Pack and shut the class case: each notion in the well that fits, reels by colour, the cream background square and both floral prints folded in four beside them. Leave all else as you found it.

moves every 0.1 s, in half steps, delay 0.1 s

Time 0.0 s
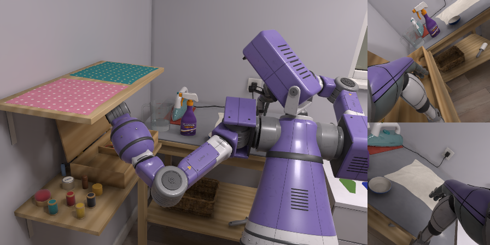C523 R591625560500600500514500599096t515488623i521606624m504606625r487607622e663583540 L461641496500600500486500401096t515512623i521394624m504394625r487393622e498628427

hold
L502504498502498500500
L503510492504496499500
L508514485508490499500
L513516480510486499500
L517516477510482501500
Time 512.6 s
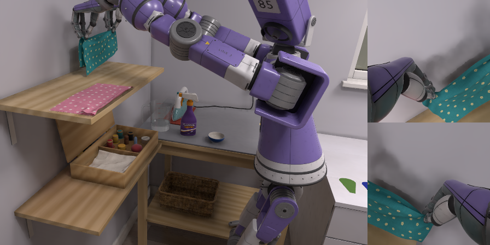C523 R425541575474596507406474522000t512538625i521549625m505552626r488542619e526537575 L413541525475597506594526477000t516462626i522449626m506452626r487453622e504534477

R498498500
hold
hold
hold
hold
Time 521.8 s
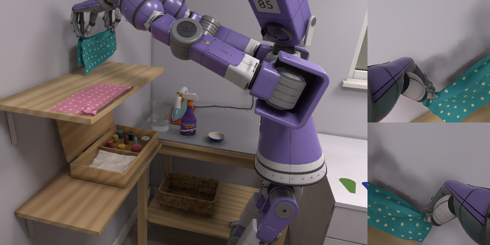C523 R425541574473596507407472522000t512538625i521549625m505552626r488542619e526537574 L413541525473596506593528478000t516462626i522449626m506452626r487453622e504534477

R514536496501498508500e516540556 L515536492501500506500
R529538494501500508500 L531538489501500506500
R543538490501500508500 L543538492503500508500
R549534489501500506500 L549534491503500506500
R547534489501500504500 L549534489501500504500
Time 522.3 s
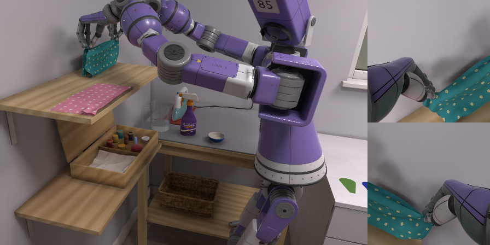C523 R430550573466594508409465522000t512538625i521549625m505552626r488542619e531548589 L419550523466594508591534478000t516462626i522449626m506452626r487453622e496550461

R547532489501500504500 L547530489501500504500
R547532489 L547530489
R549530489500500502500 L549528489500500502500
R549528491500500502500e531518532 L549526489500500502500
R549526491500498502500e531514532 L551526488500500502500
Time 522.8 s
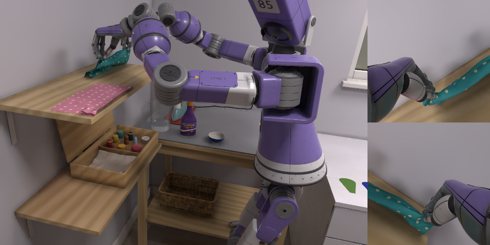C523 R443559570462592510410461521000t512538625i521549625m505552626r488542619e539557600 L432558520462592508590538479000t516462626i522449626m506452626r487453622e495561449

R549526491500500502500 L551524488
R551528490 L551528486500500500500e506520469
R555524490 L552524484e507516469
R555522488500500500500 L553524486500500500500e506516475
R553524486 L551526490
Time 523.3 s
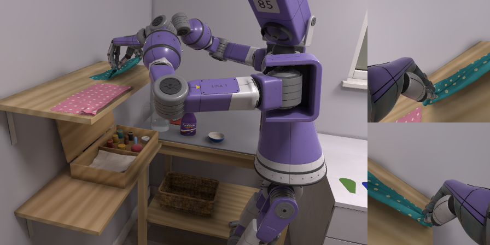C523 R457565567460591510411459521000t512538625i521549625m505552626r488542619e547561607 L445565516460591509589541479000t516462626i522449626m506452626r487453622e497567441

R543520490 L543520492
R533516491 L533514491
R523512493 L523512493
R516506496 L514508496
R508504499 L506504499
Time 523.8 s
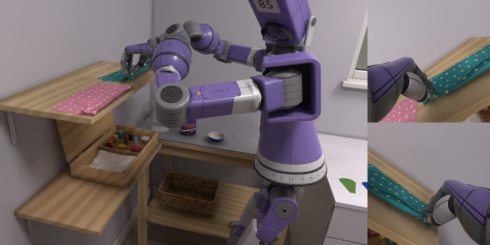C523 R468570564460591510411459521000t512538625i521549625m505552626r488542619e552564611 L456570514460591509589541479000t516462626i522449626m506452626r487453622e498571437

L502502500
hold
L500500500
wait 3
L500498500
hold
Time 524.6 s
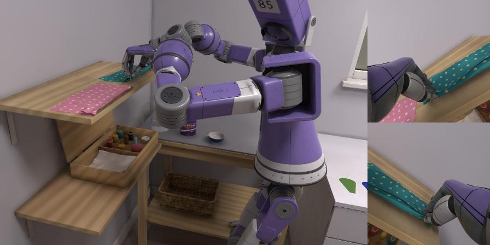C523 R469571564460591510411459521000t512538625i521549625m505552626r488542619e553564611 L457570514461592509589540479000t516462626i522449626m506452626r487453622e498572437

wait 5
R502500498t507535483i498482491m500489494r500503501 L502500500t503464481i498517491m499510494r500497500
R504500497t505516493i500498498m499501498r499509501 L504502499t501483492i499503497m498497498r500492500
R506500499498498500500t504493499i500516501m499511499r497526504 L504504499t499507498i500487500m499486500r499483501
R506500499t503484499i500521500m498515499r498527503 L506504499500500502500t499517499i500483500m498482500r500481500
R506500499t503480500i499521499m499516499r500518501 L506502499t499521500i500481499m499485499
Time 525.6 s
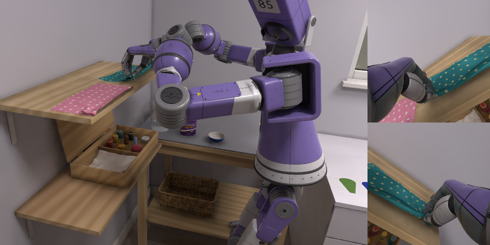C523 R469571564460591509411459521000t513539624i521553625m505556625r487552621e553564611 L457571514461591509589540479000t516460624i521445625m505447625r487445622e498572437

R504498497t500487500i500512499m499511500r502508499 L506502499t499514501i500489500m499488500r501491499
Rt500496500i500504500 Lt500504500i500496500r500495500
Rt500500501i500499501m500501501
Lt500499500m500499500r500498500
R502500500i500499500
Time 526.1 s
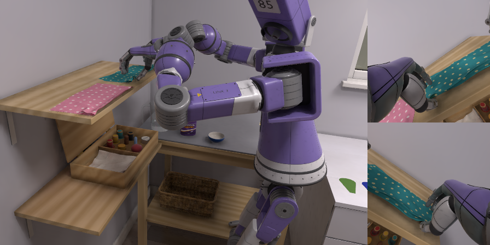C523 R470570564460591509411459521036t515522624i521572625m504572625r488572622e553564612 L459571513460591509589541479035t515478624i521428625m504429625r487429622e498572437

Rt500501500
L500498500
R504494499 L504492499500500498500
R508486499500500498500 L508482497499500496500
R508472497499500492500 L508470497499502492500
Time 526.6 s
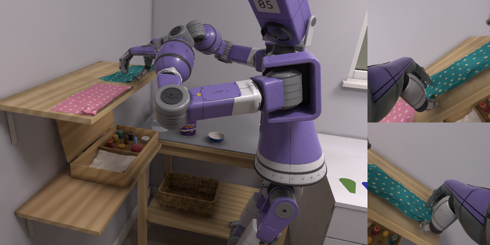C523 R471570563460591509411459521034t515522625i521571625m504571626r488572622e553564612 L459570513460591509589541479034t515478624i521428625m504429625r488428622e498572437

R502462498498498486500 L504460499498504488500
R492458499497492482500 L496456503495508482500
R484462502497486480500 L489462508495514479500
R478466503497480480500 L488466512495520481500
R474470504497478482500 L490468512496522484500
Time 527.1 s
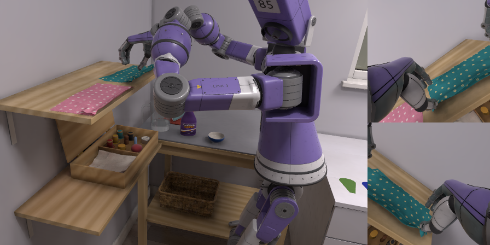C523 R470561563472596505406471516034t515522625i521571625m504571626r488572622e549557609 L459561514473596508592528472034t515478624i521428625m504429625r488428622e496564441

R470474502498476486500 L488472514494526487500
R470478500501474490500 L486480514494526489500
R473484498501478492500 L488486516497522492500
R479488497499482496500 L492492513497516496500
R486494498500488498500 L495494509500512498500
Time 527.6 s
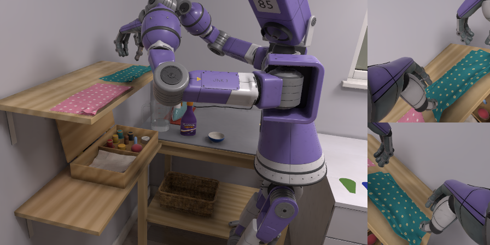C523 R463555563484599500401484495034t515522625i521571625m504571626r488572622e544553604 L457555518487599508586515452034t515478624i521428625m504429625r488428622e496559445

R492498499500492498500 L499496506500510498500
hold
R498500500
hold
hold
R500500500
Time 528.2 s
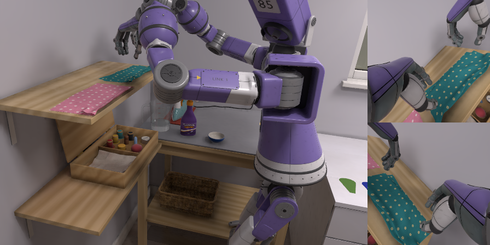C523 R461554563486599498402486489034t515522625i521571625m504571626r488572622e542552603 L456554519489599508583514445034t515478624i521428625m504429625r488428622e495558446

hold
B504500500
B516500499
B530500498
B536500498
B530500499
B515500500
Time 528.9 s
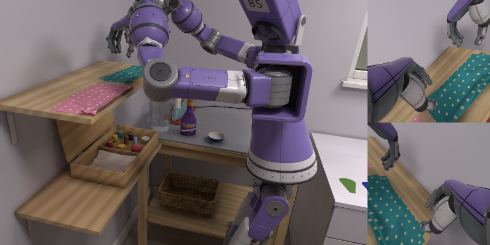C523 R452554566486599498402486489034t515522625i521571625m504571626r488572622e533552605 L446554522489599508583514445034t515478624i521428625m504429625r488428622e485558449

hold
hold
hold
L490506501
hold
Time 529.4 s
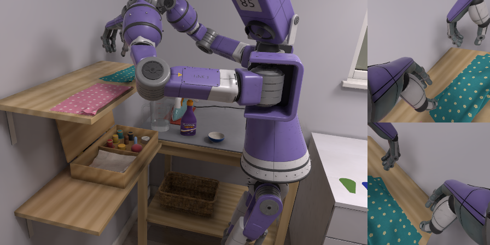C523 R450553566485599498402485489034t515522625i521571625m504571626r488572622e529552606 L444553522488599508582514445034t515478624i521428625m504429625r488428622e482558450

hold
hold
hold
hold
hold
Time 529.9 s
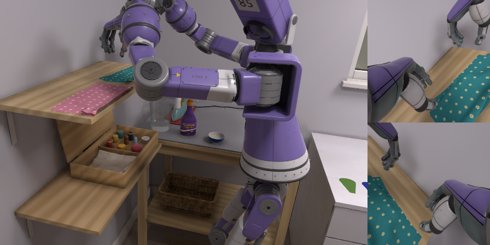C523 R449554566486599498402485489034t515522625i521571625m504571626r488572622e529552606 L443554523489599508582514445034t515478624i521428625m504429625r488428622e482558450

R500500498500496500500t500495500i500505500m500506500r500505500 L504500501500504500500t500506500i500494500m500494500r500494500
R499500496500490498500t500493500i500507500m500507500r500506500 L510500502498510500500
R497502492499482496500t500494500 L513502506496518499500
R495504491499476494500 L514506510495522497500r500498500
R492506489499472494500 L518508512495526497500
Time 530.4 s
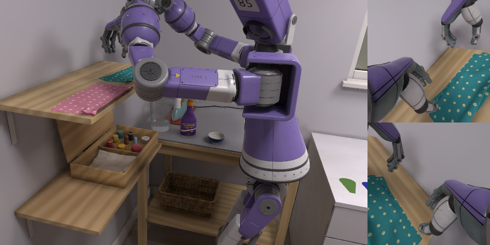C523 R448554566487599497402487482046t515517625i521577625m504577626r488577622e529552606 L444554523490599507578513439045t515483624i521423625m504423625r488423622e482558450

R492506487499470494500 L520508511493530497500
R493506483501468494500 L522506513494532499500
R495506482501468494500 L520506513496532499500
R495508482499466496500 L520506515496534499500
R495508482499466496500 L520508515496534499500
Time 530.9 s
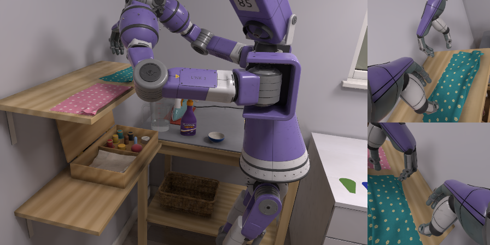C523 R446556562494600495411493456047t515516625i521578625m504578626r488578622e524552601 L450556527493600505559508420046t515484624i521423625m504423625r488422622e482559451

R495508481501466496500 L522508515496534499500
R493508481501468496500 L520508515498532500500
R495508479500468498500 L518508515498532500500
R495510479500466498500 L519510517498532500500
R495510479502466498500 L521510517498532500500
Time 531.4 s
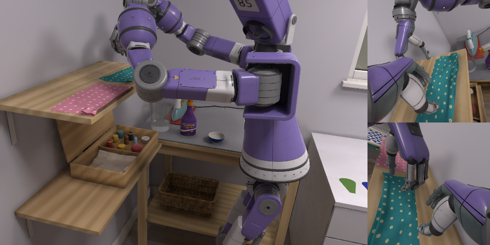C523 R445558557499600494428495431047t515516625i521578625m504578626r488578622e519552595 L455558530494600503532505405046t515484624i521423625m504423625r488422622e482561454

R495510477502466498500 L521510517498534500500
R494510475502468498500 L519510517498534500500
R496510474502468498500 L517510520498532500500
R498510474502466498500 L517510520498532500500
R498508476500468498500 L517508520498532500500e500490514
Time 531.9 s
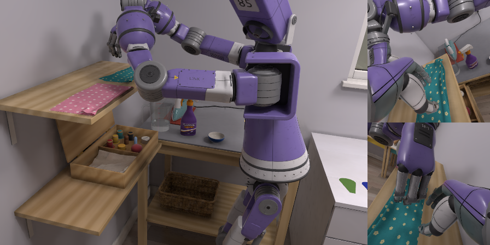C523 R444561550503600495453497412047t515516625i521578625m504578626r488578622e513550585 L461561535495600503502503400046t515484624i521423625m504423625r488422622e482562459

R499510478500472500500 L515508516498528500500e501484504
R499508482502478500500 L512508512500520500500e501488504
R498504488502486500500 L507506509500514500500e501494504
R499504492500490500500 L503504506500510500500e501494504
R499504496 L501502504500506500500e500496500
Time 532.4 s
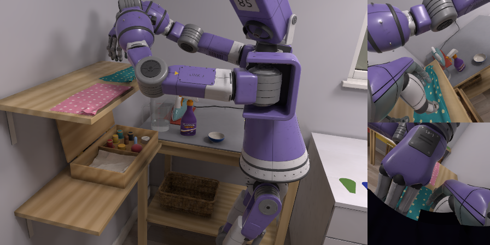C523 R444563545505600497475498403047t515516625i521578625m504578626r488578622e510546575 L464563539495600503479502402046t515484624i521423625m504423625r488422622e482559462

hold
hold
hold
hold
hold
R500512502502506500500 L500512500
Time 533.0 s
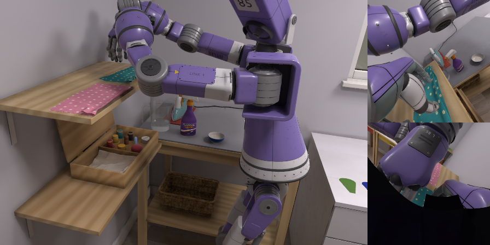C523 R444563545505600497477498403047t515516625i521578625m504578626r488578622e509546574 L464563540495600503477502403046t515484624i521423625m504423625r488422622e482559462

R502524500502514500500 L498524500498500500500
R502530500502516500500 L496530501498502498500
R500526500502516502500 L496528501498502498500
R500526500502516502500 L494530501498502500500
R502526500502514500500e512520527 L494526501498502500500
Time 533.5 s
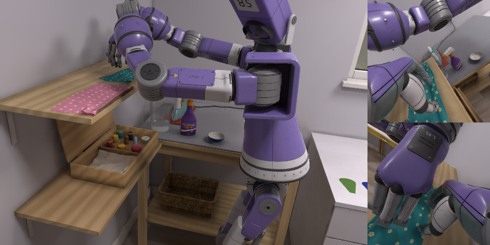C523 R444569545504600499465500406047t515516625i521578625m504578626r488578622e511553581 L463569540496600502476501403046t515484624i521423625m504423625r488422622e482562461

R502518500502508500500 L496518501
hold
hold
hold
hold
hold
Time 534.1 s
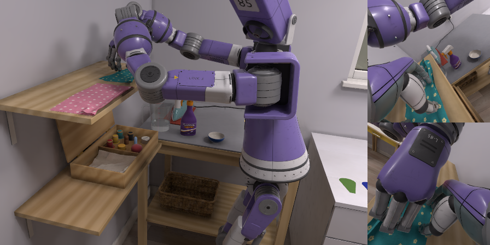C523 R444572545504600499461501408047t515516625i521578625m504578626r488578622e512555584 L463572540496600501475500403046t515484624i521423625m504423625r488422622e482564461

hold
R502506500 L500506500
R502512500 L500510500
R500512502 L500510500
R500506500 L500506500
R500504500 L500506500
R500506500 L500506500
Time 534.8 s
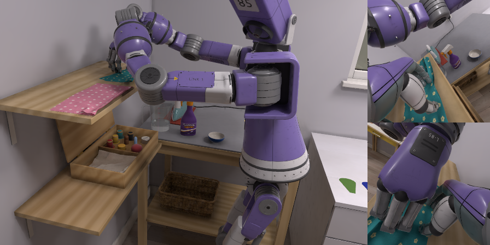C523 R444574545504600499461501408047t515516625i521578625m504578626r488578622e513557585 L463574540496600501475500403046t515484624i521423625m504423625r488422622e482565461

R500506500 L500506500
R500506500
hold
L498506500
hold
Rm501501501
Rt500505500i500497500m501498501r500497500 Lt500497500i500502500m500503500r500503500
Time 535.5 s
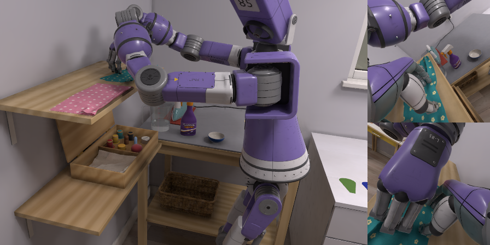C523 R444575544503600499461500408047t515516625i521578625m504577625r488578622e513557585 L463575540496600502475501403046t515484624i521423625m504423625r488422622e482566461

Rt500507500i500495500m500496500r500495500 L500504500t500495500i500505500m500505500r500505500
Rt500506500m500495500r500495500 Lt500495500
Rt500505500i500495500m500495500r500495500 Lt500495500m500505500r500505500
Rt500505500i500495500m500496500r500495500 Lt500496500i500505500m500505500r500505500
Rm500496501r500495500 L498504498t500496500m500505500r500505500
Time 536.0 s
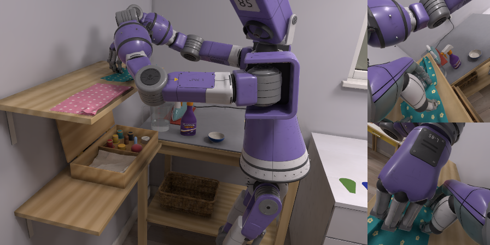C523 R444575545504600499461501408036t515521625i521572625m504572625r488572622e513557585 L463575540496600502475501403036t515479624i521426625m504429625r488428622e482566461

Rt500505500i500495500m500496501r500494500 Lt500496500i500505500m500505500r500505500
Rt500506499i500495500m500496500r500494500 Lt500496500i500505500m500505500r500505500
Ri500495500m500495500r500494500 Lt500496500i500505500m500505500r500505500
Rt500505500i500495500m500495500r500494500 Lt500496500i500505500m500505500r500505500
Ri500495500r500494500 Lt500495500i500505500m500505500r500505500
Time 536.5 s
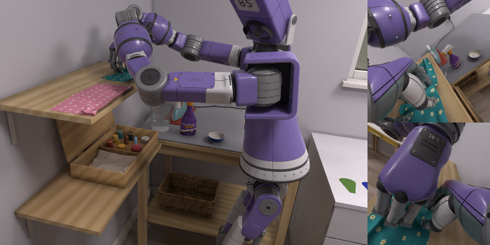C523 R444575544504600499461501408022t515528624i521565625m504565625r488563622e513557585 L463575540496600502475501403024t515473624i521432625m504437625r488436622e482566461

Rt500503500i500495500m500496500r500494500 Lt500495500i501505500m500505500r500505500
Rt500505500i500495500m500496500r500494500 Lt500495500i501505500m500505500r500505500
Rt500505500i500495500m500496500r500494500 Lt500495500i500505500m500505500r500505500
Rt499505500i500495500m500496501r500494500 Lt500495500i500505500m500505500r500505500
Rt499505500i500494500m500496501r500494500 Lt500495500i500505500m500505500r500505500
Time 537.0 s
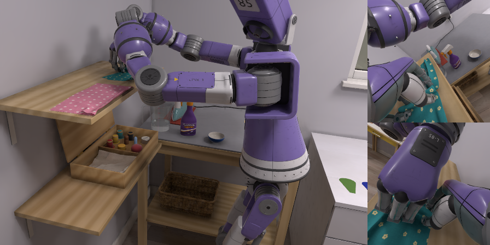C523 R444575544504600499461501408010t516533625i521558626m504559625r488554622e513557585 L463575540496600501475500403010t515466625i521438626m504444625r488444622e482565461

Rt499506500i500494500m500496501r500494499 Lt500495500i500506500m500506500r500505500
Rt500506499i500494499m500495500 Lt500494500i500506500m500506500r500505500
Rt500507499i500493498m500495500 Lt500494500i500506500m500506500r500505500
R498506502t500508499i500493498m500495500 Lt500492499i500507499r500504500
Rt500503499i500498499m500495500 Lt500496499i500508499m501502499
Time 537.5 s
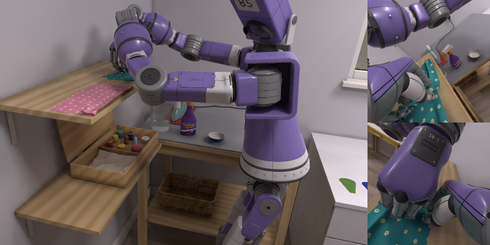C523 R444574544504600499461501408001t515536625i521553626m504552625r488547621e513557585 L463574540496600501475500403002t515464626i521444626m503450627r487451622e482565461

Rt500505499m500497500 Li500508498
Rt501517494i499491497m500496498 Lt501489497i499506498m501505498
Rt502531487i498483493m500494496 Lt502474491i498512495m501509496
Rt504541479i497476489m501490494 Lt504462483i498518491m501513494
Lt506458478i498522489m501514492
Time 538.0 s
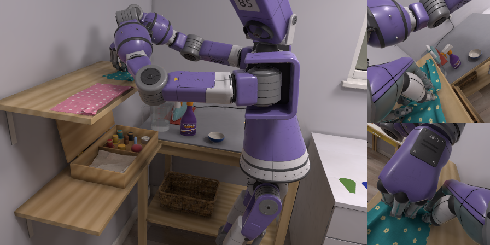C523 R445574544504600499461501408000t516539625i523552626m503550625r488547621e513557585 L463574540496600501475500403000t514463626i520448626m504450627r487451622e482565461

Ri495478489
Ri496477489
Li498522489
R497500505498502500500 L498500500
R497484505496502501500 L498484500502500500500
R497466507494500503500 L498468498506500499500
